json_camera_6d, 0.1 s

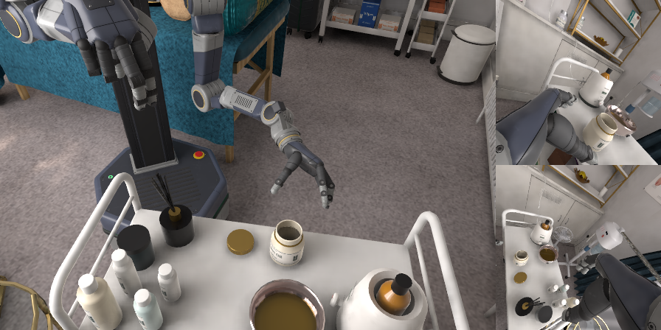R -166 -116 515, -1 72 69, 57 57 -59, 80, tips 15 -1 125, 24 94 125, 7 94 126, -10 40 66, -22 40 59. L 118 67 820, -30 87 -39, -93 -18 31, 96, tips 15 12 123, 21 -106 124, 4 -106 125, -12 -107 122, -28 -104 102. Camera 1287, 1 -72 -69
{"right": {"position": [-0.166, -0.116, 0.515], "rotation": [0.819, -0.392, 0.419, 0.574, 0.572, -0.586], "gripper": 0.080, "thumb": [0.015, -0.001, 0.125], "index": [0.024, 0.094, 0.125], "middle": [0.007, 0.094, 0.126], "ring": [-0.010, 0.040, 0.066], "little": [-0.022, 0.040, 0.059]}, "left": {"position": [0.118, 0.067, 0.820], "rotation": [-0.203, -0.454, -0.867, -0.932, -0.183, 0.313], "gripper": 0.096, "thumb": [0.015, 0.012, 0.123], "index": [0.021, -0.106, 0.124], "middle": [0.004, -0.106, 0.125], "ring": [-0.012, -0.107, 0.122], "little": [-0.028, -0.104, 0.102]}}

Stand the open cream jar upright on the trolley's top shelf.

{"right": {"position": [-0.166, -0.116, 0.515], "rotation": [0.819, -0.392, 0.419, 0.574, 0.572, -0.586], "gripper": 0.080, "thumb": [0.015, -0.001, 0.125], "index": [0.024, 0.094, 0.125], "middle": [0.007, 0.094, 0.126], "ring": [-0.010, 0.040, 0.066], "little": [-0.021, 0.040, 0.059]}, "left": {"position": [0.123, 0.052, 0.824], "rotation": [-0.203, -0.456, -0.867, -0.931, -0.185, 0.315], "gripper": 0.096, "thumb": [0.015, 0.013, 0.123], "index": [0.021, -0.106, 0.124], "middle": [0.004, -0.106, 0.125], "ring": [-0.012, -0.107, 0.122], "little": [-0.028, -0.105, 0.103]}}
